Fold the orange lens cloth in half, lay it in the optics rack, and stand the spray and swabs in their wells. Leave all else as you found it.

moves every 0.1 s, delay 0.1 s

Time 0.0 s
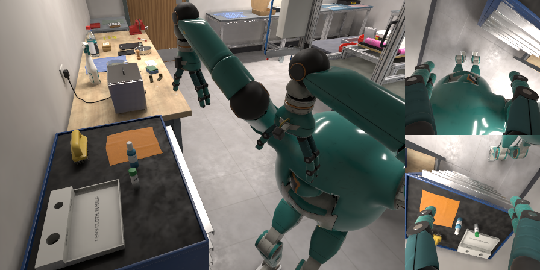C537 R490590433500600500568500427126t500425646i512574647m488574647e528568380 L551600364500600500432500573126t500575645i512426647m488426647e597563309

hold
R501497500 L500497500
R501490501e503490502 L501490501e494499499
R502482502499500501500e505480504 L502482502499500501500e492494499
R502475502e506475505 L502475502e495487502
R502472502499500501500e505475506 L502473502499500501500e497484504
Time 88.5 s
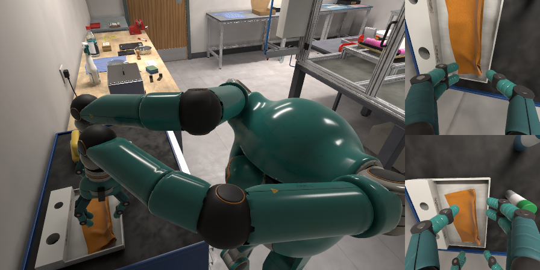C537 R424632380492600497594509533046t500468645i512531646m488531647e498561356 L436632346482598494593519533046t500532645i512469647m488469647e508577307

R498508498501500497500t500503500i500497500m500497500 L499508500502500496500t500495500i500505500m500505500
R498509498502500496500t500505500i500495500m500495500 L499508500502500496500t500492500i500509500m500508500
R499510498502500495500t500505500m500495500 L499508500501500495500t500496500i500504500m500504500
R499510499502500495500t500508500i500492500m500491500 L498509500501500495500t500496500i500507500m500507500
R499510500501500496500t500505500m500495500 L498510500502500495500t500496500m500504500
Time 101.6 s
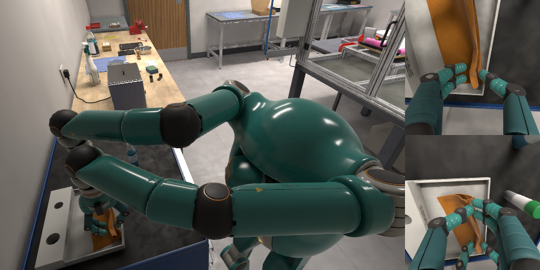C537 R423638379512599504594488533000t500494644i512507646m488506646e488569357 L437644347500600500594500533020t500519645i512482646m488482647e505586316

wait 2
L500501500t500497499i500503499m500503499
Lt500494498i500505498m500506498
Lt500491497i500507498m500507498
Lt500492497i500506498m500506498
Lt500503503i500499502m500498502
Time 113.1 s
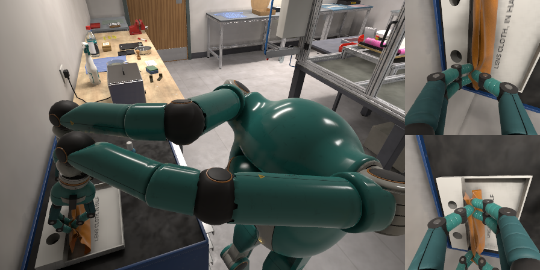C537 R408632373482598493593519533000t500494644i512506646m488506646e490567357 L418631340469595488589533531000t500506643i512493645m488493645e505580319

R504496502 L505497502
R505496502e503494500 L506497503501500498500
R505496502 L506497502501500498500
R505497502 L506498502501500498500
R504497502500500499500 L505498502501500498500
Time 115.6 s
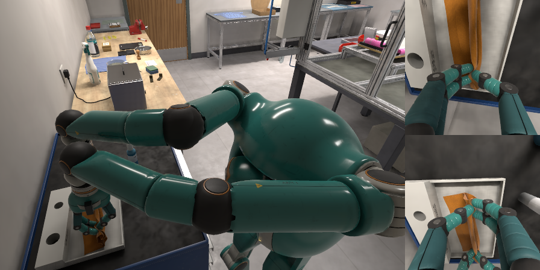C537 R418640377499600499594501533000t500494644i512506646m488506646e489570356 L430641345490600497594510533000t500506643i512493645m488493645e505584317

R504503501500500498500 L503504501500500498500
R503503501500500498500 L503503501500500498500
R502503501 L502502502501500498500
R502503501501500499500 L502503501
L502502501
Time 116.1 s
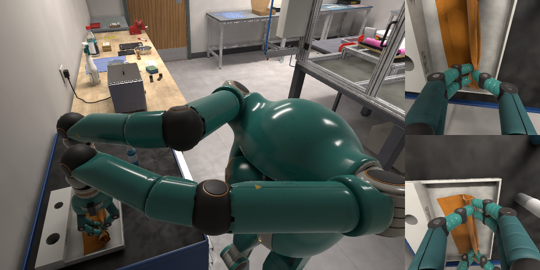C537 R420642378503600500594497533000t500494644i512506646m488506646e489571356 L432643345494600498594506533000t500506643i512493645m488493645e504586318

L501501500
R500500500
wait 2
R501500500500500499500 L501500500
R501501500 L503501501
R502502501 L504501501
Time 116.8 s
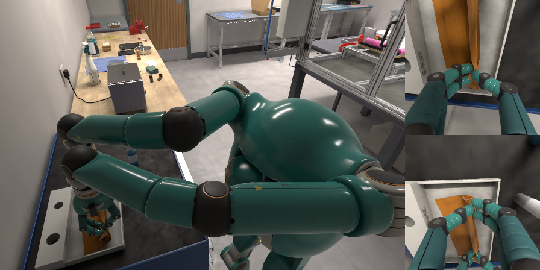C537 R421642378504600501594496533000t500494644i512506646m488506646e489571356 L432643346495600499594506533000t500506643i512493645m488493645e504586317

R502502501 L504501501
R502502500 L504502502
R502503500501500499500 L504503502500500499500
R502504501 L503503501
R501504501 L503503501
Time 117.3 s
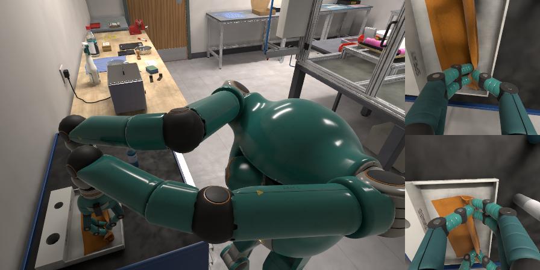C537 R422644378505600501594495533000t500494644i512506646m488506646e489572356 L435644346495600498594505533000t500506643i512493645m488493645e505586314

R501504501 L503503501
R501503500 L503503500
R501503500 L502502500
R501503500 L501502500
hold
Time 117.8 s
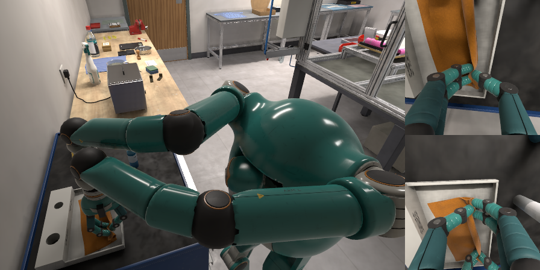C537 R423646379505600502594495533000t500494644i512506646m488506646e489573355 L436646347495600499594505533000t500506643i512493645m488493645e505586312

hold
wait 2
R500499501499500499500 L501499501
R500498501499500497500 L501497501501500500500
R501497501500499496500 L502496501502500500500
R502497501500499495500 L503496501502500500500
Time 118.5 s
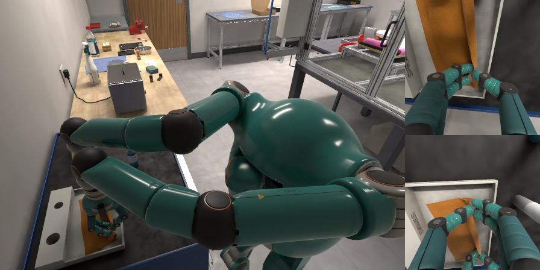C537 R423646379507600501594493533000t500494644i512506646m488506646e488572356 L437645347495600499594505534000t500506643i512493645m488493645e505586312

R502497502499500494500 L503496501503500500500
R502498502499500494500 L504497501503501500500
R503499501500500495500e494506502 L504499502
R503499501501500495500e496509500 L505500502
R504499501502500495500 L506500502
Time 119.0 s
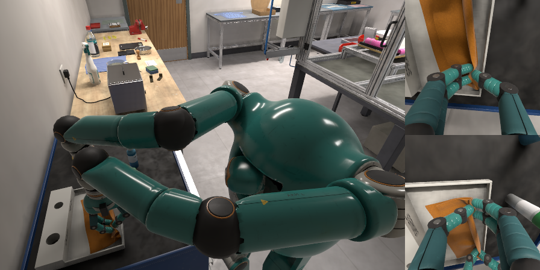C537 R424644380517599500593484534000t500494644i512506646m488506646e485573358 L438644348495600503594504533000t500506643i512493645m488493645e506586308

R504501502502500496500 L505500501
R503499501501500497500 L503499501
R503500501 L502500501
R501500501500499499500
R500500500
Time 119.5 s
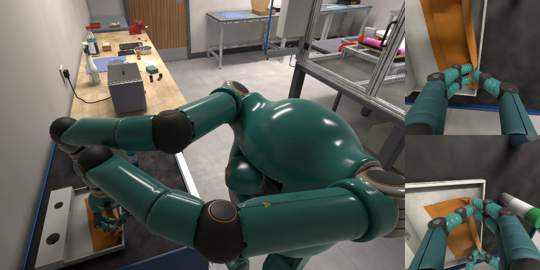C537 R426644380524597503591477533000t500494644i512506646m488506646e483574358 L441644349495600503594504533000t500506643i512493645m488493645e506585306

hold
hold
R500501500 L499500499
R500502500 L498501499
R500502500501501501500 L497502499500499501500
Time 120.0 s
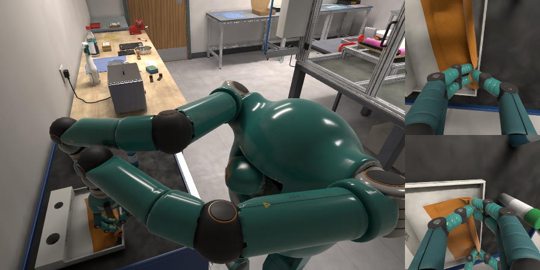C537 R426644380524597503591477534000t500494644i512506646m488506646e483574358 L440644348495600503594503533000t500506643i512493645m488493645e506585306

R499502500501501502500 L496503499
R499502500 L496503498499500501500
R499503500500500502500 L496503499
R499503500500500502500 L496503499
R499502500500501502500 L496503498499500500500
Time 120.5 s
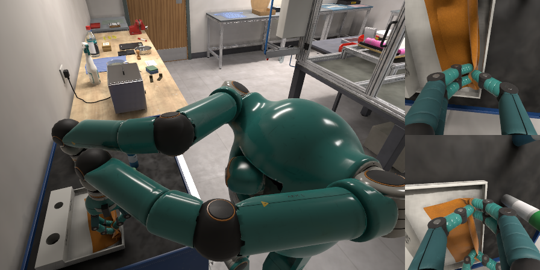C537 R426646380521598503592479533000t500494644i512506646m488506646e484575357 L438645348494600502594505533000t500506643i512493645m488493645e506586307

R499502499500501504500 L497502498498500501500
R499502499500500505500 L497502499
R498501500500500504500 L496501498499500501500
R497501500500500504500 L496501498
R497501499500500504500 L496501499499500500500
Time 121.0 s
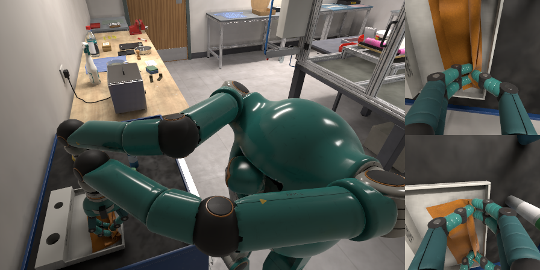C537 R425647380514599503593486532000t500494644i512506646m488506646e487576356 L436646347493600500594507533000t500506643i512493645m488493645e506587309

R497500499499500504500 L496501499
R498500499499500503500 L496500499499500500500
R498500499500500503500 L496500498
R497500499500500503500 L496500499499500500500
R497500499499500503500 L496500499
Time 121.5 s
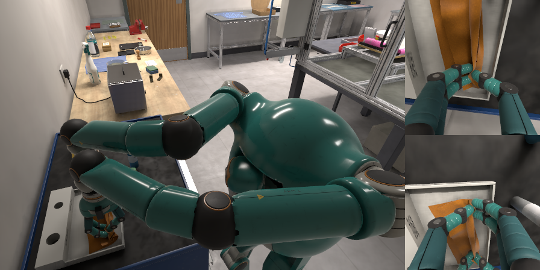C537 R423647380507600502594492533000t500494644i512506646m488506646e489576355 L434646346493600499594507533000t500506643i512493645m488493645e505587312

R498501499 L497500499
R498501499500500501500 L497500499
R499500500500500501500
hold
R500500500
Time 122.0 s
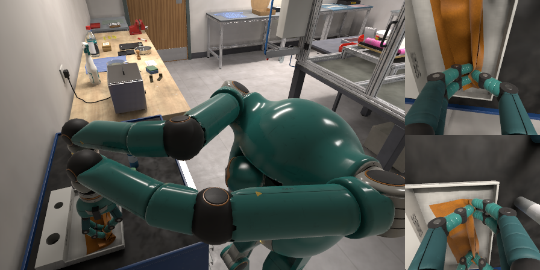C537 R423647379505600502594495533000t500494644i512506646m488506646e489576354 L433646346493600498594507533000t500506643i512493645m488493645e505587315

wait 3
R499500500 Li500504499
R498500499 L500499499499500499500t500498499i500503499m500503499
R498499499 Lt500503501i500498501m500499501
R498499500 L500499500t500506502i500496501m500496501
R498499499 L500498499t500509503i500493502m500493502
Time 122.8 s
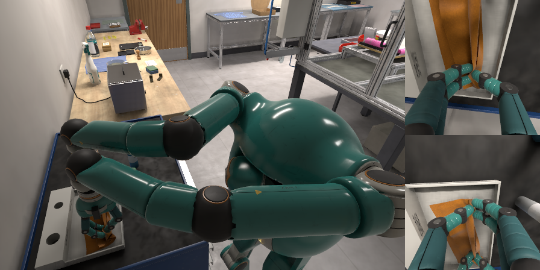C537 R422646379505600502594495533000t500494644i512506646m488506646e489576355 L433646346494600498594507533000t500507643i512493645m488493645e505587316

R498500499500499500500 L499497499502500502500t500507502m500494501
R497500499 L498496499504500503500t500505501i500495501m500495501
R497500499 L498496498505500503500m500497500
R498499499 L498496497506500504500t500502500i500497500m500497500
R498499499 L498497498505500504500
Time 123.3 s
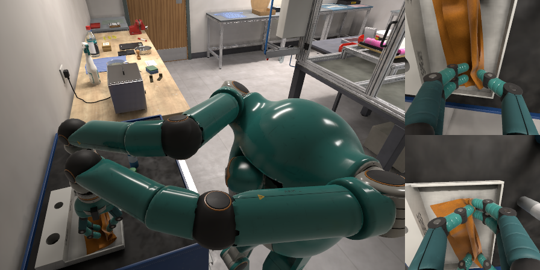C537 R421646378505600502594495534000t500494644i512506646m488506646e488576355 L432644345490600502594508534014t500516646i512485647m488485647e505586311

R498500499 L499499498504500503500
R498501500 L499500499504500502500
R497501499 L499502499503500501500
L500503499502500501500
R499501500 L500504500
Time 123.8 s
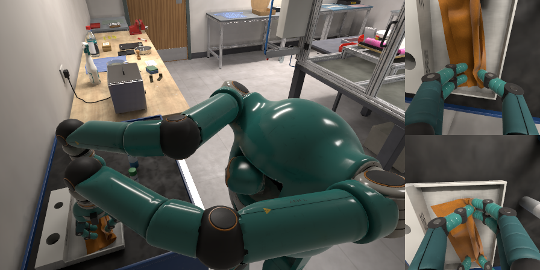C537 R419646378505600502594495534000t500494644i512506646m488506646e487576356 L431644344485598510593511534017t500517646i512483647m488483647e507587304

R499501500 L500503500501500501500
L500503500
R499501500 L500502499501500500500
hold
hold
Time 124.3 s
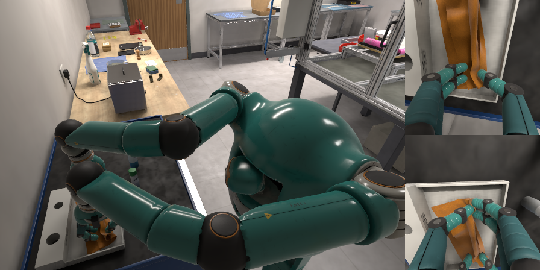C537 R419647378505600502594495534000t500494644i512506646m488506646e487576356 L431645344484598512593511535017t500517646i512483647m488483647e507588303

hold
Rt500506498i500495498m500495498 L499500502
Rt500501499i500499499m500499499 L499500503i500501500m500501500
R499500499t500495501i500503500m500503500 L499499504
R499499499t500492502i500506501m500506501 L499499504
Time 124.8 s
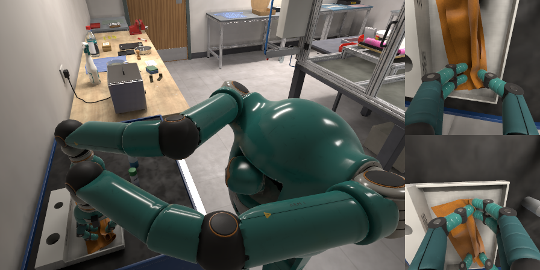C537 R419647378505600502594495534000t500494644i512507646m488507646e487576356 L431645345484598512593511535016t500517646i512484647m488484647e507588303

R499498500t500491502i500507501m500507501 L499500504501500501500
R499498499500500501500i500506501m500506501 L499500503
R498498499t500494500i500506500m500506500 L499500502
R497497499i500504500m500504500 L499500502
R496497499t500494500i500506500m500506500 L499501501
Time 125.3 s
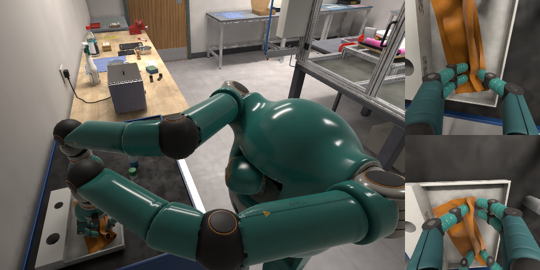C537 R418646378504600502594496533015t500483645i512516646m488516646e487576356 L431645347483598513593511535016t500517646i512484647m488484647e507588304

R496497498t500496500i500504500m500504500 L500502500
R496496498t500494500i500506500m500506500 L501503500
R495496499t500496500i500504500m500504500 L500503499
R496497499t500495500i500506500m500506500 L500503500
R497498499i500504500m500504500
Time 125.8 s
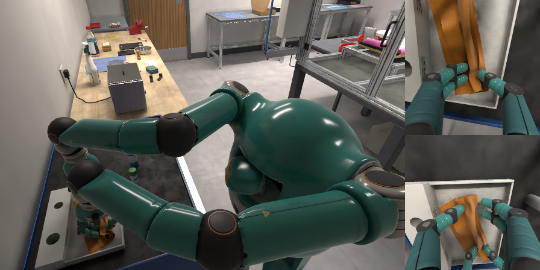C537 R415644377504600502594496533030t500476645i512523647m488523647e485575357 L430646347483598513593511535015t500517646i512484647m488484647e507589304

L500503500
R499499500
hold
R499500500
Rt500501500
R496500497t500504499i500497499m500497499
R492500494499501501500t500502500i500498500m500498500
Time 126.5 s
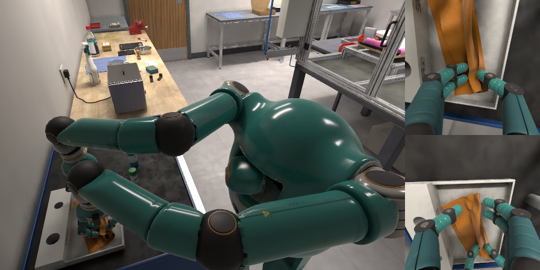C537 R415643376504600502594496533035t500474645i512526647m488526647e484575357 L431646347483598513593511535015t500516645i512484647m488484647e507589305

R492501493t500503500i500498500m500497500
R493501494499500501500t500500501 L500503499
R496501497t500503500i500498500
R498502499t500499500i500499500 L499504499
R499504499t500499500 Lt500502501
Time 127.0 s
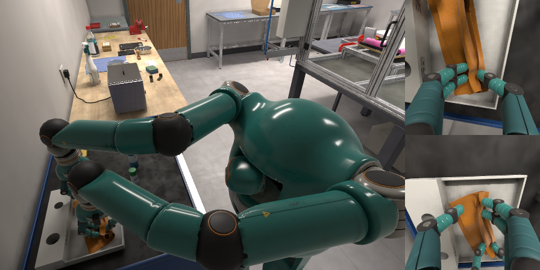C537 R411644374502600500594498533029t500477646i512523646m488523646e483576358 L431646347483598513593511535015t500516645i512484647m488484647e507589304

R499505499
R499506500
R500505500 Lt500505502i500498500m500498500
R500503500 L499504499500500499500
Lt500508502i500496500m500496500
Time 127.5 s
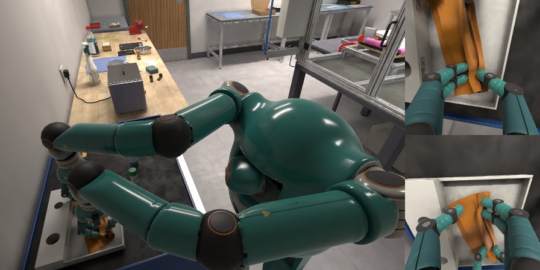C537 R411646373502600500594498533030t500476646i512523646m488523646e482577358 L430646347484598513593511535016t500516645i512483647m488483647e506589305

L499504499t500508501
L498504499500500500500t500510501i500497500m500497500
Lt500511501i500497500m500497500
L499504499501500499500t500511502i500497500m500497500
L498504499t500511502i500497500m500497500
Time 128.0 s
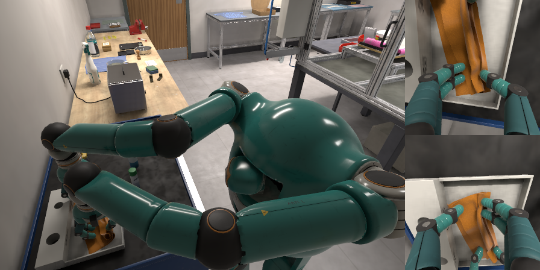C537 R411646373502600500594498533030t500476646i512523646m488523646e482578358 L430646346484598514593510535026t500522645i512479647m488479647e506589306

L498504500t500512502i500496500m500496500
L498504500500501500500
L498504499501501500500t500512501i500496500m500496500
L498504499
L497504500501500499500t500511501i500496500m500496500
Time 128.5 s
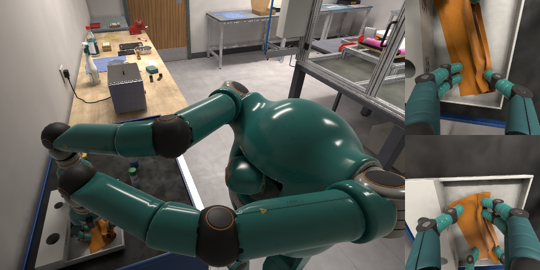C537 R411646374502600500594498533030t500476646i512523646m488523646e482578358 L428646346485598516593508535039t500531645i512474647m488474647e506590307

L497504500
L497504500t500507501
Lt500504500i500502499m500502499
Lt500496500i500505499m500505499
Lt500490498i500508498m500508498
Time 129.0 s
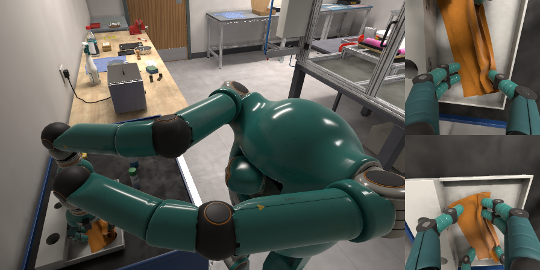C537 R411646374502600500594498533030t500476646i512523646m488523646e482578358 L427646346487598517593507535047t500536645i512472646m488472646e505590310

Lt500487498i500508498m500508498
Li500506499m500507499
L499502499t500496500m500503500
Lt500507503i500491502m500491502
Lt500509503
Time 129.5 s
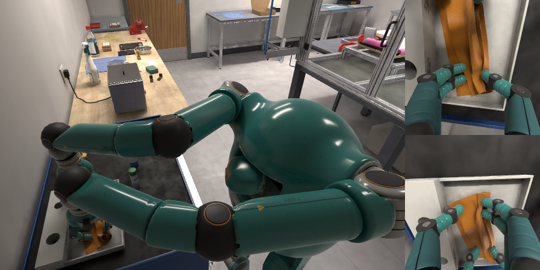C537 R411646374502600500594498533030t500476646i512523646m488523646e482577358 L427647346486598517593507535026t500524643i512480645m488481645e505591310

R500501500 Lt500510502
Lt500509502m500496500
Lt500508502
hold
Lt500506501
R500501500500500501500 L501503501499500502500
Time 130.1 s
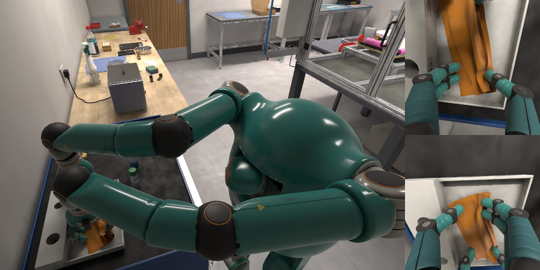C537 R411646374502600500594498533030t500476646i512523646m488523646e482578358 L427646345486598517593507535043t500531646i512471647m488471646e505590310

R500501500500500502500 L501503501499500504500
R499501499 L501503500498499504500
R499502499500500501500t500499500i500501500m500501500 L501503500498499504500
R499502500500500501500 L500503500498500504500t500504501
R500501500t500498500i500502501m500503501 L500504500499500503500t500503501
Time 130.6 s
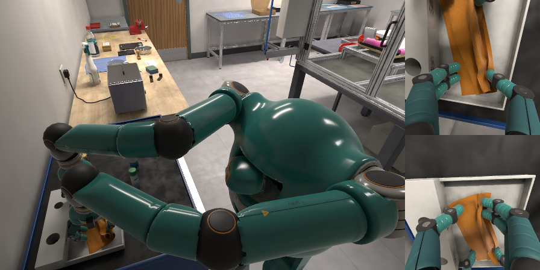C537 R411647373500600500594500533030t500476645i512523646m488523646e483578357 L427646345480597515592514536044t500532646i512471647m488470646e506589305

R500501500499500501500t500498500i500503501
Rt500497500i500503501m500504501 Lt500502501
Rt500497500i500505500m500505500 L500504500499500501500
R500502501t500498500m500505500
Ri500505500 Lt500502501
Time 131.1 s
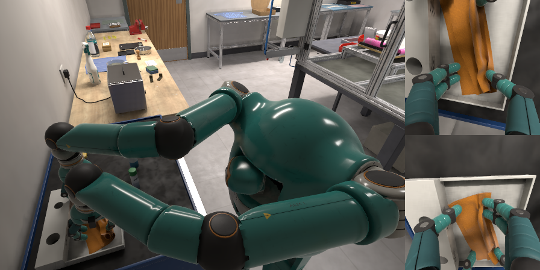C537 R411646373499600499594501533036t500472645i512525646m488526647e484578357 L427645345478597514592515536044t500532646i512471647m488470646e507589303

Rt500499500i500505501m500505500 Lt500502501
R500501500t500498500i500505501
Rt500497500i500505501m500505501 Lt500501501
Ri500505501m500504501 L499505500
R501502501t500497500i500506501m500504501
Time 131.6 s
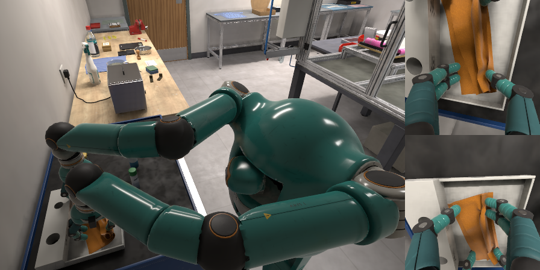C537 R411646374499600500594501533043t500470645i512530647m488531647e484578357 L428645345478597514592515536043t500531646i512471647m488470646e507589303

R501502501m500504500 Lt500501500
R501502501t500498500i500505500m500505500
R501502501i500505500
R501502501t500497500i500505500m500504500
R501502501i500504500
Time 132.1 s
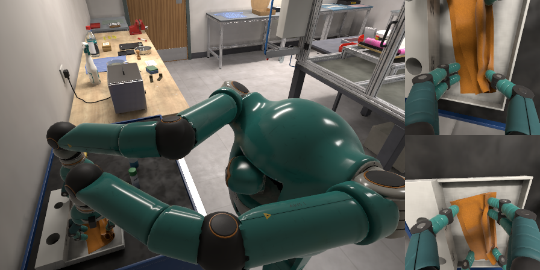C537 R412646374499600500594501533050t500467645i512535647m488535647e484577357 L428646346478597514592515536043t500531645i512471647m488470646e507589303

R501501501t500497500i500505500m500504500 Lt500500501
R502501501
R502501501t500497500i500504500m500504500
R501501501
R501501501t500497500i500503500m500504500
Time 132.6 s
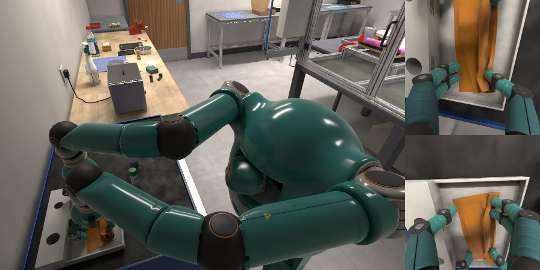C537 R413646375499600499594501533058t500463645i512539646m488538646e485577356 L428646346478597514592515536043t500531646i512471647m488470646e507589303

R502501502i500502500
Ri500501500
R501501501i500500501m500501501 Lt500501500
R500501500i500499501
Ri500498501m500500501
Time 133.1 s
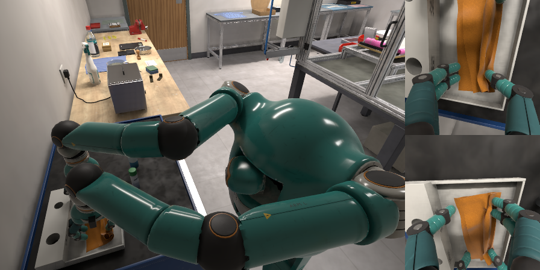C537 R414646375499600499594501533062t500461645i512541647m488540647e486577356 L428646346478597514592515536043t500531646i512471647m488470646e507589303

Rm500499500
Rt500501500
R500501500500500501500t500502500i500498500m500499500
R501501500499499503500t500501500i500499499m500499500
R502501500499499504500
R502501500499500504500t500509499i500493499m500493499
R503501501t500505500i500495500m500495500
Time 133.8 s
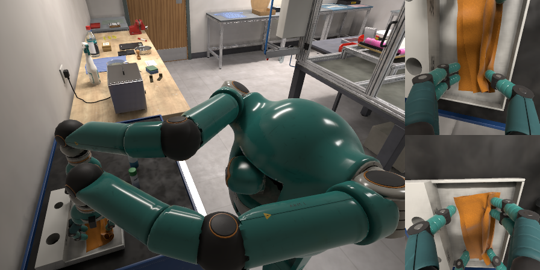C537 R415646376496600499594505534059t500462645i512539646m488538647e488577355 L428646346478597514592516536043t500531645i512471647m488470646e507589303

R504502501t500505500i500495500m500495500 Lt500500501
R504502501500500501500t500503500i500496500m500496500
R504502501t500504500i500495500m500496500e505496499
R504502501t500504500m500496500e504496499
R503502501499500501500t500504501i500496501m500496501
